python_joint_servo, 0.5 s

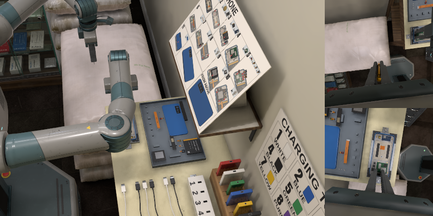R joints 87 2 -92 87 -94 97 -4, 562 73 29, 0 -16 -99, -100 1 0, 15. L joints 87 58 -72 127 98 -103 70, 470 292 141, 0 0 -100, 0 -100 0, 10. Torso joints 629. Base. Camera 474 -846 1219, 17 59 -79, 98 -21 5
right.servo_j([1.521, 0.032, -1.607, 1.523, -1.636, 1.687, -0.064])
right.gripper.move(0.015)
left.servo_j([1.519, 1.014, -1.260, 2.224, 1.708, -1.797, 1.223])
left.gripper.move(0.010)
torso.move(0.629)
base.move(0.000, 0.000, 0.000)

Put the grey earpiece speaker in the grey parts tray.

right.servo_j([1.519, 0.032, -1.608, 1.523, -1.636, 1.686, -0.064])
right.gripper.move(0.009)
left.gripper.move(0.000)
